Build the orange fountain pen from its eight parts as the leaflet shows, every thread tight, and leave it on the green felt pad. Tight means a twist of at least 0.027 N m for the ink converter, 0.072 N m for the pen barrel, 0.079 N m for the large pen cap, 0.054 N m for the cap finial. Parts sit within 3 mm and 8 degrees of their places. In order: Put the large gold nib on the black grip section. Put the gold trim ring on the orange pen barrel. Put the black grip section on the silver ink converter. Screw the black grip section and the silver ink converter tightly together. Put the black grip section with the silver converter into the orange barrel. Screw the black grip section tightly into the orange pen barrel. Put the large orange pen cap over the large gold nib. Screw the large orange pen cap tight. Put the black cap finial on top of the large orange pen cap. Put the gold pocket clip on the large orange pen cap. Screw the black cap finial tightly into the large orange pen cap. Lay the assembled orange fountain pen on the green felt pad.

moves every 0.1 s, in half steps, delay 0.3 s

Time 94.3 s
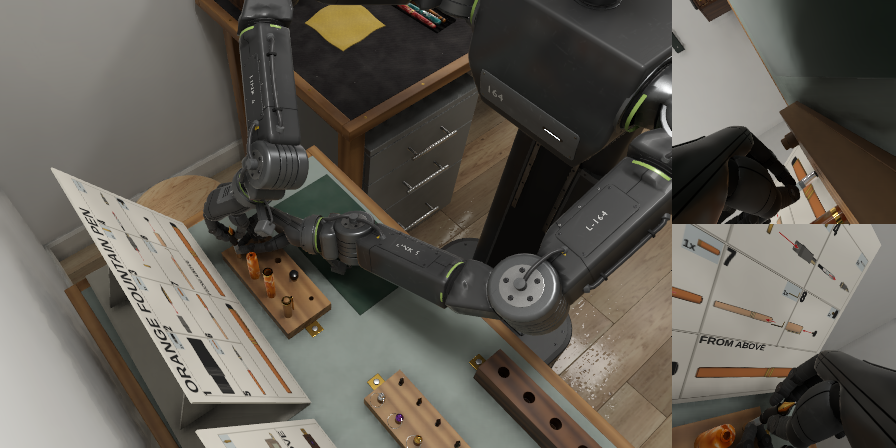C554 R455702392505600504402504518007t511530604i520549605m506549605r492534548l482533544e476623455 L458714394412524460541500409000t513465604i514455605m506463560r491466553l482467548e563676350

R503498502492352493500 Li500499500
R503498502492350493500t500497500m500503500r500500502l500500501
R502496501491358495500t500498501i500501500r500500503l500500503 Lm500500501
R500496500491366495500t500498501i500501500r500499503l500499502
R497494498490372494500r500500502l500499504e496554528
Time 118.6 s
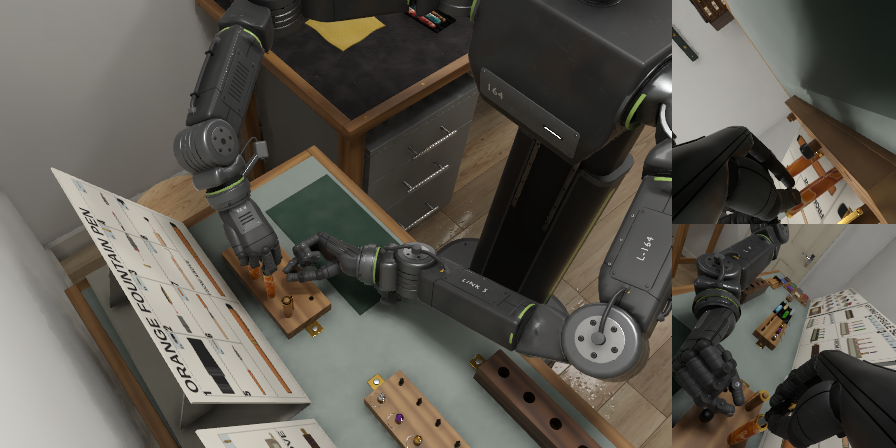C554 R471696375504600495558493419005t511530604i519548606m505549605r492536547l482535542e473641465 L479710378410514459542500409000t512468604i513453605m505463562r492466556l482467550e584676333

hold
hold
hold
R503502499
R503506499
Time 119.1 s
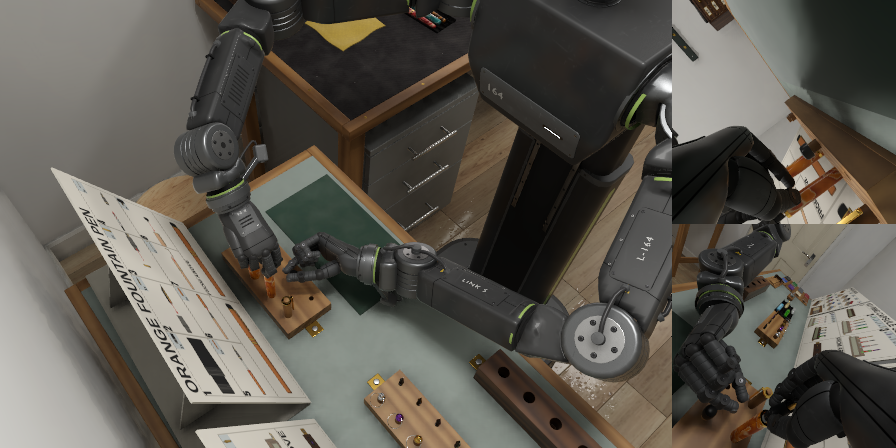C554 R470698375504600495558493419005t512530604i520547605m505548605r492536547l482535542e473643465 L479710378410514459542500409000t512468604i513453605m505463562r492466556l482467550e584676333

R503510499
R503510499
R503510499
R502510501
R503510502
R503508502
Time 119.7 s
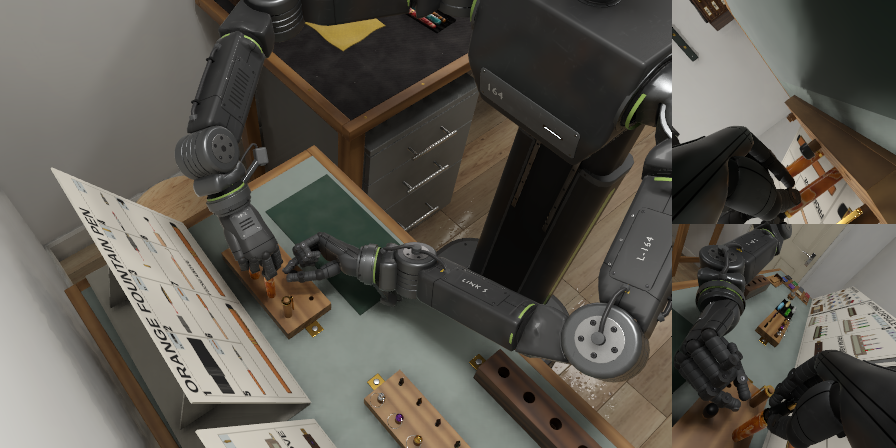C554 R470699375504600495558493419005t512530604i520547605m505548605r492536547l482535542e473643465 L479710378410514459542500409000t512468604i513453605m505463562r492466556l482467550e584676333

hold
R502498501
hold
hold
hold
hold
